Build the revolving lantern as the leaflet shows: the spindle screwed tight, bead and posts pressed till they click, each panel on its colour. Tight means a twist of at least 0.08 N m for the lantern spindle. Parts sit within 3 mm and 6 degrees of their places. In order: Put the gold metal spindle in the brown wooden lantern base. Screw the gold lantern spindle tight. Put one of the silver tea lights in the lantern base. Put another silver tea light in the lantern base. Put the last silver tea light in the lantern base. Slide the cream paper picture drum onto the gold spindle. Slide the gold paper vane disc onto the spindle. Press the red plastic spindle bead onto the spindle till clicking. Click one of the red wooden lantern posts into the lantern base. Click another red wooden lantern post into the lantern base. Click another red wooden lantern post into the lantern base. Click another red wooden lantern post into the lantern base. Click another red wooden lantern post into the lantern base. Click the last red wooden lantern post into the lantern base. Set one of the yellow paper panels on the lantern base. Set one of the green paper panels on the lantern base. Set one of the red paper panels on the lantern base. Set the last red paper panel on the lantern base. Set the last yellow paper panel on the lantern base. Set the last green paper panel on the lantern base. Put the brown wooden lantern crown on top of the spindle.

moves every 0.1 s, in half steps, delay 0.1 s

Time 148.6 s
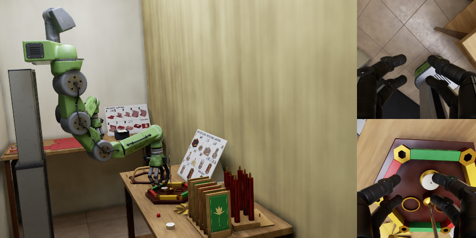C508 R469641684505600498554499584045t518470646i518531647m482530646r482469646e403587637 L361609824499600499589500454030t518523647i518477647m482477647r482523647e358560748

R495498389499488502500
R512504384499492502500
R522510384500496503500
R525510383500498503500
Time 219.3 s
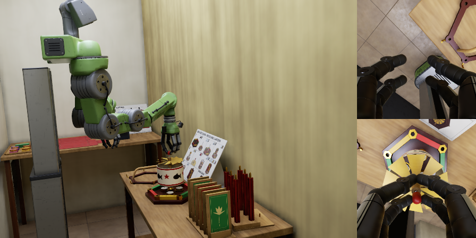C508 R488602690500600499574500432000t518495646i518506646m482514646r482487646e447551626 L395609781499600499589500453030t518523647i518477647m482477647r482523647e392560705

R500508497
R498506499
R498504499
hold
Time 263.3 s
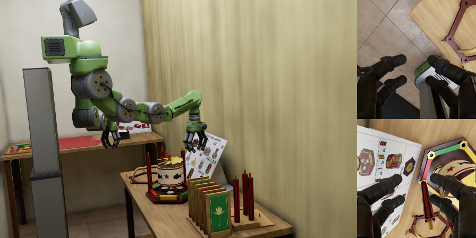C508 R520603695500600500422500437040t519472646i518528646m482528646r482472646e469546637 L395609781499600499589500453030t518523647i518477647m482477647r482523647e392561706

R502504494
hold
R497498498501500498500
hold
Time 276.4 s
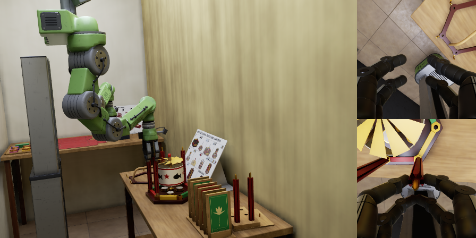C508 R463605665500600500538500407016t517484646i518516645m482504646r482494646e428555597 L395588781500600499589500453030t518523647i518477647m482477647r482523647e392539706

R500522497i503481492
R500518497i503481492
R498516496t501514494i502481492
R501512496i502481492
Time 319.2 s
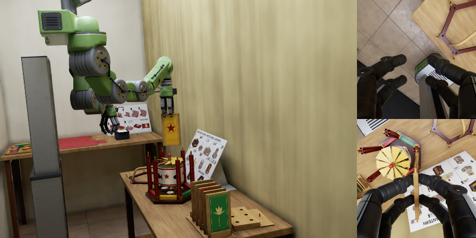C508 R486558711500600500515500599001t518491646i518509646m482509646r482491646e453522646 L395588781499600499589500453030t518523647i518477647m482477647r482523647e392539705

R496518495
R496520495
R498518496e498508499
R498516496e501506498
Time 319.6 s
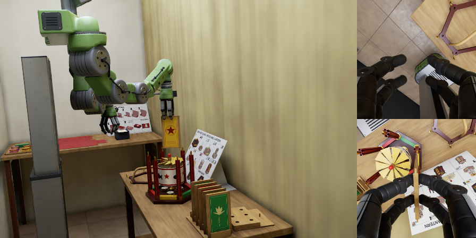C508 R486562711500600500516500599001t518491646i518509646m482509646r482491646e452525645 L395588781499600499589500453030t518523647i518477647m482477647r482523647e392539705

R500510497e498506499
R500508497e500504500
R500506497
R497508498
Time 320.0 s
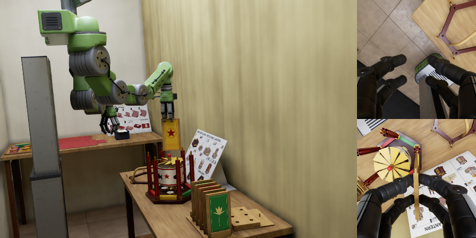C508 R486564711500600500516500599001t518491646i518509646m482509646r482491646e452526645 L395588781499600499589500453030t518523647i518477647m482477647r482523647e392539705

R497508498
R497510498
R498506496
R498502496
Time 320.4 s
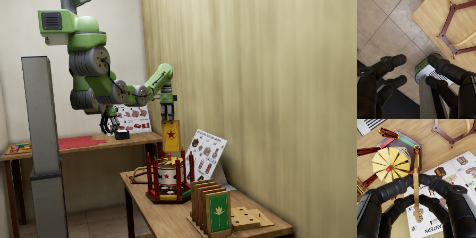C508 R486567711500600500516500599001t518491646i518509646m482509646r482491646e452527645 L395588781499600499589500453030t518523647i518477647m482477647r482523647e392539705

hold
hold
hold
R500508497t500511494i500483492m500484492r500517492
R501522498t500510495i500485493m500486493r500515493
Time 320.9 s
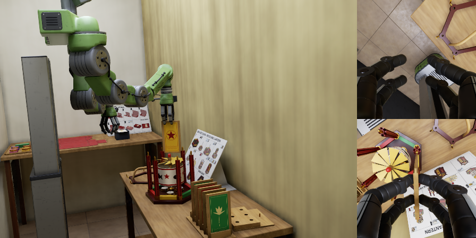C508 R486567711500600500516500599001t518491646i518509646m482509646r482491646e452528645 L395588781499600499589500453030t518523647i518477647m482477647r482523647e392539705

R502540501t500509496i500487494m500487494r500513494
R500558500i500488495m500488495r500512495
R498576499t500508496
R498584499i500489495m500489495r500511495
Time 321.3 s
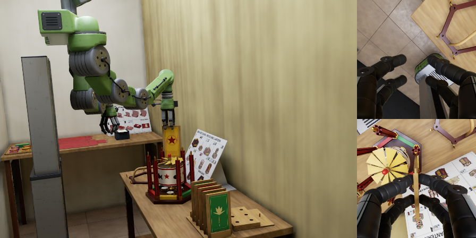C508 R486578712500600499516501599002t518491646i518509647m482509646r482491647e452532644 L395588781499600499589500453030t518523647i518477647m482477647r482523647e392539705

R500586497t500508497r500511496
R499582494i500489496m500490496
R499574494t500507497i500490496r500511496
R499560494503500499500
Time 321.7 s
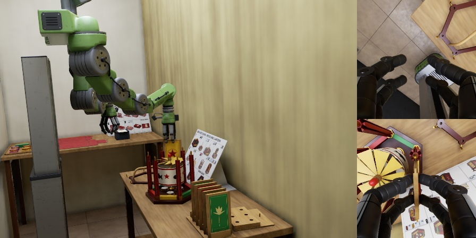C508 R486596712500600499516501599002t518491646i518509647m482509647r482491647e451537643 L395588781499600499589500453030t518523647i518477647m482477647r482523647e392539705

R501546496
R501536496
R500524497
R498516496
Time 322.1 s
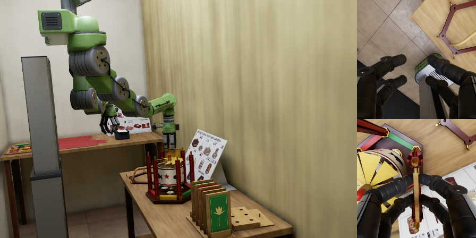C508 R486606712500600499516501599002t518491646i518509647m482509647r482491647e451538643 L395588781499600499589500453030t518523647i518477647m482477647r482523647e392539705

R498508496
R498506496
hold
hold
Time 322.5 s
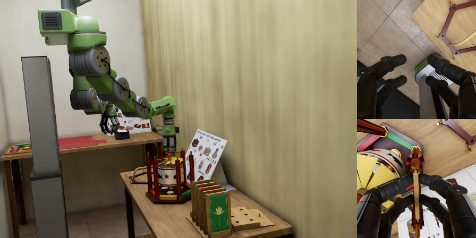C508 R486608712500600500516500599002t518491646i518509647m482509647r482491647e451538643 L395588781499600499589500453030t518523647i518477647m482477647r482523647e392539705

hold
Rt500504499i500495498m500495498r500505498
R499500497t500501500i500499500m500499500r500501500
Rt500499500i500501500m500501500r500499500
R499496494t500498500i500502500m500502500r500498500
R499478494t500498500i500502500m500502500r500498500
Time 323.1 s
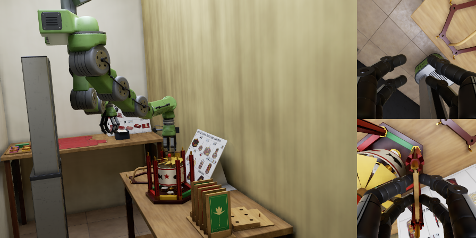C508 R486608712500600500516500599005t518489647i518510647m482511647r482490647e451538642 L395588781499600499589500453030t518523647i518477647m482477647r482523647e392539706

R502458494t500497500i500503500m500503500r500497500
R509452477500498500500t500493500i500508500m500508500r500492500
R515456454500494500500m500507500
R523464428500490500500
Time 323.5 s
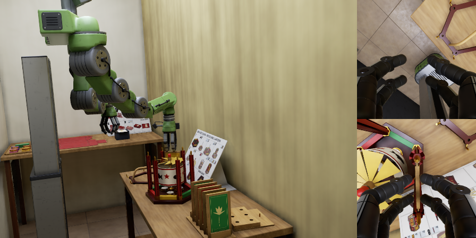C508 R488600709500600500515500599016t518484647i518516647m482516647r482485647e451542638 L395588781499600499589500453030t518523647i518477647m482477647r482523647e392539705

R531470407499488502500
R533478394497488501500
R534484392497488500500i500500499
R531488392497486500500r500500499
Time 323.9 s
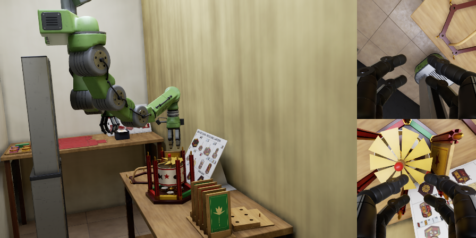C508 R494595689500600501506499600022t518481647i518519647m482519647r482481647e451550625 L395588781499600499589500453030t518523647i518477647m482477647r482523647e392539706

R530492394497486500500
R530496394497486500500
R531502392497486500500
R529508391497488500500
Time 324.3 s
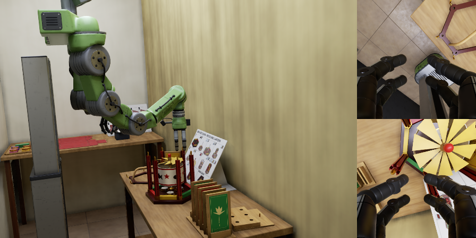C508 R501593667500600501496499600022t518481647i518519646m482519647r482481646e450554612 L395588781500600499589500453030t518523647i518477647m482477647r482523647e392539706

R528514390497488500500
R528518390497486500500
R528520390497486500500
R527524392498486499500
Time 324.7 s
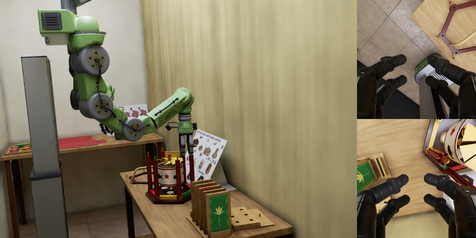C508 R508596645500600501486499599022t518481647i518519646m482519647r482481646e447557600 L395588781500600499589500453030t518523647i518477647m482477647r482523647e392539706

R523526394498486499500
R520526397498488499500
R519526399498488499500
R516524399498488499500
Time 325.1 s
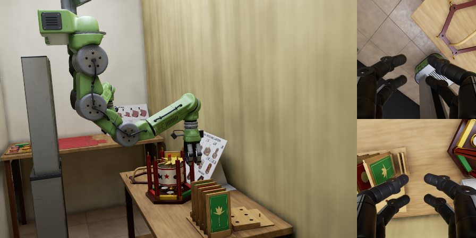C508 R513602623500600501477499597022t518481647i518519646m482519647r482481646e444560592 L395588781500600499589500453030t518523647i518477647m482477647r482523647e392539706

R515522405498488499500
R511524432498492499500
R507526459498496499500
R502518480500498500500
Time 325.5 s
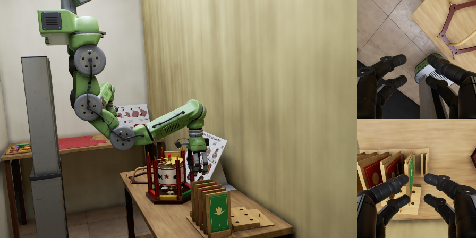C508 R516607606500600501470500595022t518481647i518519646m482519647r482481646e443562587 L395587781500600499589500453030t518523647i518477647m482477647r482523647e392539706

R501508491500498500500
R500502497
hold
hold
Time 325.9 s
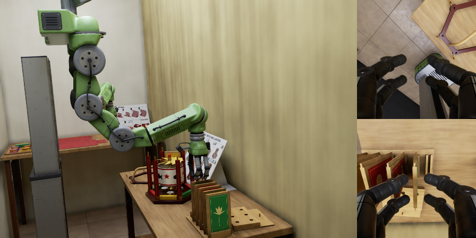C508 R517609604500600501469500595022t518481647i518519646m482519647r482481646e443562587 L395588781499600499589500453030t518523647i518477647m482477647r482523647e392539706

hold
R502514494500502500500t500505500i500496500m500494499r500504500
R503528492500504500500
R502530494t500505500i500496500m500494500r500504500
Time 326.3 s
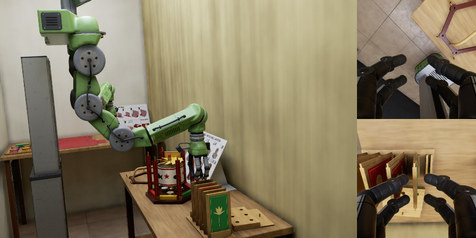C508 R517611604500600500470500595018t518484647i518518646m482517647r482483646e443563587 L395588781499600499589500453030t518523647i518477647m482477647r482523647e392539706

R501522496t500505500i500496500m500495500r500504500
R499512497t500505500i500496500m500495500r500504500
R498506499t500505500i500496500m500495500r500504500
Rt500505500i500495500m500495500r500504500
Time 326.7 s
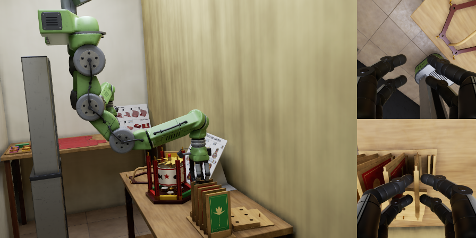C508 R517615603500600500471500596007t518490647i518513646m482511647r482487646e443564587 L395588781499600499589500453030t518523647i518477647m482477647r482523647e392539706

Rt500500499m500500499r500504500
Rt500499499i500499500m500500499r500504500
Rt500503499i500499499m500497499r500501500
Rt500509497i500492496m500489496r500507496
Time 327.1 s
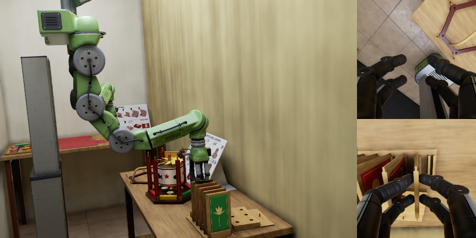C508 R517615604500600500471500596005t518490647i518511647m482511647r482490647e442564587 L395588781499600499589500453030t518523647i518477647m482477647r482523647e392539706

R498498499t500513495i500484493m500482493r500515493
R500490497t500515493i500479490m500478489r500519490
R500480497
R498470496i500481491
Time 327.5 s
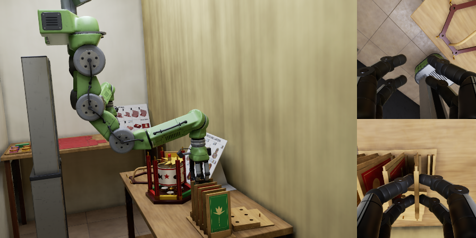C508 R517613604500600500470500596001t518492647i518509646m482509646r482491646e443563587 L395588781499600499589500453030t518523647i518477647m482477647r482523647e392539706

R498462496r500518491
R500458497
R498460499
R500476500
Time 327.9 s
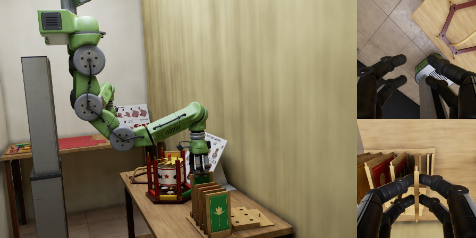C508 R517605603501600500471500596001t518492647i518510646m482509646r482491646e444561587 L395588781499600499589500453030t518523647i518477647m482477647r482523647e392539706

R500492500
hold
hold
R495484514500496500500
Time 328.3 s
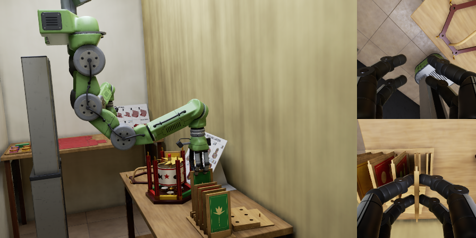C508 R517604604500600500471500596001t518492647i518510646m482509646r482491646e444561587 L395588781499600499589500453030t518523647i518477647m482477647r482523647e392539706

R493466534501492498500
R492448553499490497500
R490438566501488498500
R491430576501486498500
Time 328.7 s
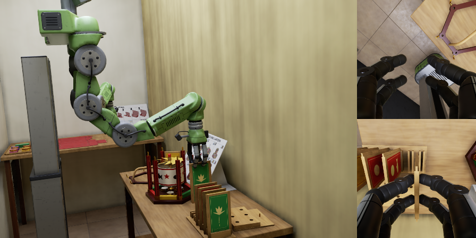C508 R516594614502600500464500593001t518492647i518510646m482509646r482491646e446557591 L395588781499600499589500453030t518523647i518477647m482477647r482523647e392539706

R491426579502484497500
R492426578502484497500
R494430576503484500500
R490430574503484500500
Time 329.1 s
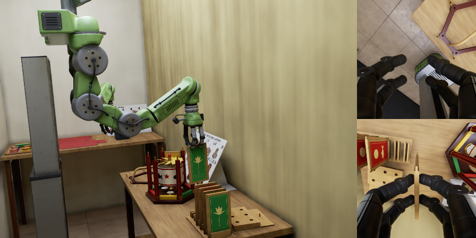C508 R514579632504600501453500588001t518492647i518510646m482509646r482491646e449547598 L395588781499600499589500453030t518523647i518477647m482477647r482523647e392539706

R487428574502484497500
R481432577502484497500
R477434582503484499500t500515492r500517492
R473438584503486500500
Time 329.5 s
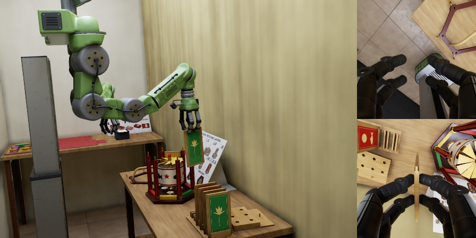C508 R511565649505600503443501582001t518492646i518510646m482509646r482491646e451534605 L395588781499600499589500453030t518523647i518477647m482477647r482523647e392539706

R471444584503486500500
R462458583503484500500
R450468582502484501500
R437476580500486500500
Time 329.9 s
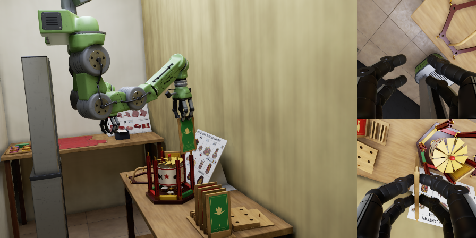C508 R503555668504600503434500575001t518492646i518510646m482509646r482491646e451525614 L395588781499600499589500453030t518523647i518477647m482477647r482523647e392539706

R428480579500488500500
R423490573501488503500
R422500567499488504500
R421504564498490503500
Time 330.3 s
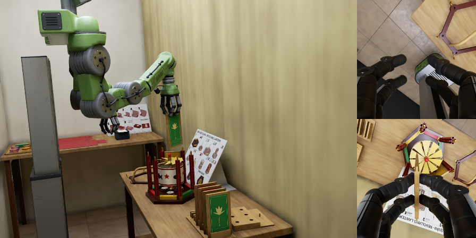C508 R487553684503600502427500569001t518492646i518510646m482509646r482491646e446521623 L395588781499600499589500453030t518523647i518477647m482477647r482523647e392539706

R421504564499492502500
R422506560500492503500
R426510551499492504500
R443512533499494502500
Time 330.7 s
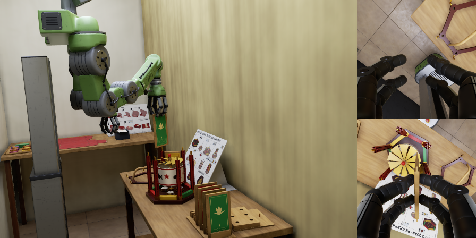C508 R470555697501600500423501564001t518492646i518510646m482509646r482491646e441521631 L395588781499600499589500453030t518523647i518477647m482477647r482523647e392539706

R463512518500496500500
R481508506502498501500
R490504500
R494502498
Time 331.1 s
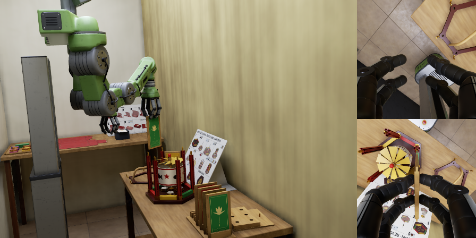C508 R465557701501600500422500563001t518492646i518510646m482509646r482491646e439523633 L395588781499600499589500453030t518523647i518477647m482477647r482523647e392539705

hold
hold
hold
R501510496500496500500
R503520495500492500500
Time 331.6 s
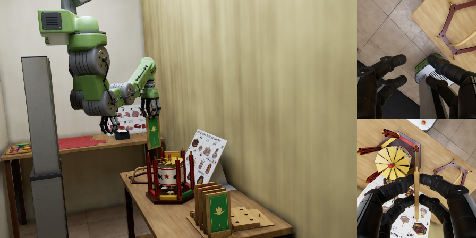C508 R464558701500600500422500563001t518492646i518510646m482509646r482491646e439524633 L395588781499600499589500453030t518523647i518477647m482477647r482523647e392539706

R503524495e503514500
R500520497e500508497
R498518496e500506497
R498514496e498506499
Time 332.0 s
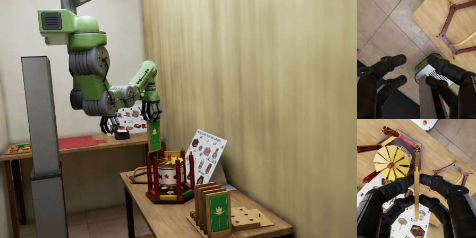C508 R465563701500600500420500560001t518492646i518510646m482509646r482491646e439526632 L395588781499600499589500453030t518523647i518477647m482477647r482523647e392539706

R497510498e500504500
R498508499e502504501
R500508497
R501508496e501502498
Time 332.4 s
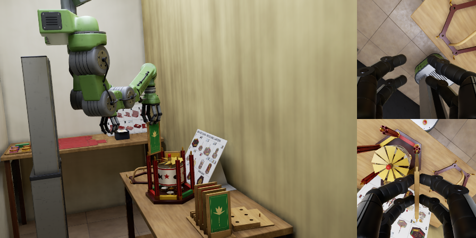C508 R465566701500600500420500560001t518492646i518510646m482509646r482491646e439527632 L395588781499600499589500453030t518523647i518477647m482477647r482523647e392539706

R498508496e501498498
R497506498e500496500 Le500500503
R497504498e500498503
Rt500515492i500482492m500479489r500516493
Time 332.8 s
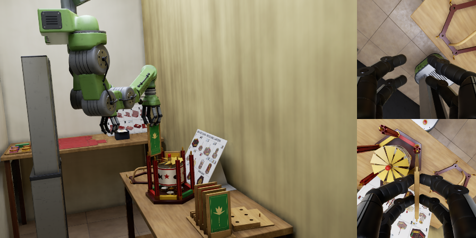C508 R465567701500600500420500560001t518492646i518510646m482509646r482491646e439527631 L395588781499600499589500453030t518523647i518477647m482477647r482523647e392539706

hold
hold
R500510497t500513494i500484493m500481491r500513495
R501524496t500512494i500486494m500483492r500511495
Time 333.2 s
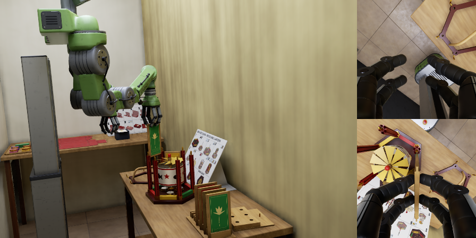C508 R465568701500600500420500560001t518493646i518510646m482509646r482491646e439528631 L395588781499600499589500453030t518523647i518477647m482477647r482523647e392539706

R501544496t500511495i500487495m500485493r500510496
R501560498i500488496m500486494r500509497
R501574498t500510495i500489496m500487494r500508497
R500582497
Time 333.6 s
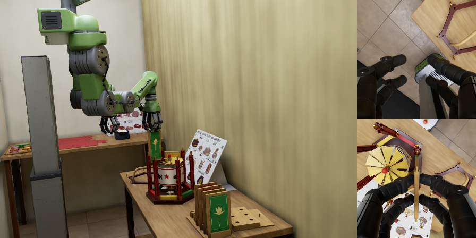C508 R466579701500600500420500560002t518492646i518510647m482509647r482491647e439535630 L395588781499600499589500453030t518523647i518477647m482477647r482523647e392539706

R496586495i500490496
R495586497t500510496
R495578497m500488495
R496564495t500509496
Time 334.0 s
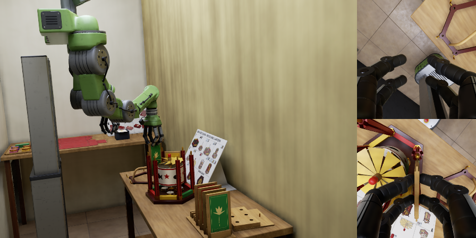C508 R465597701500600499420500560002t518492647i518510647m482509647r482491646e438544629 L395588781499600499589500453030t518523647i518477647m482477647r482523647e392539706

R498548496
R498534496
R498522496i500491496
R500514497
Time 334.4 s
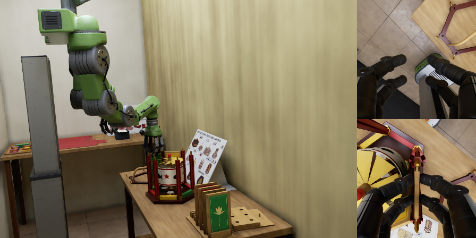C508 R465607701500600500420500560002t518492647i518510647m482509647r482491646e437547628 L395588781499600499589500453030t518523647i518477647m482477647r482523647e392539706

R499508497
R500504497
R500504497
hold
